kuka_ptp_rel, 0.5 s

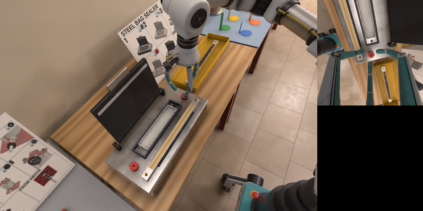R joints 104 42 -80 101 -84 101 -72, 520 -115 1009, 8 3 -100, 66 -75 3, 44, tips 0 -29 199, 24 14 200, -25 14 199. Torso joints 274. Base. Camera 322 304 1532, 38 -48 -79, -87 -47 -13

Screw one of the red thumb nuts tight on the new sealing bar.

PTP_REL {A1 -3.07, A2 0.84, A3 0.90, A4 -0.22, A5 -1.57, A6 -0.03, A7 -33.05}
GRIP(43.8)
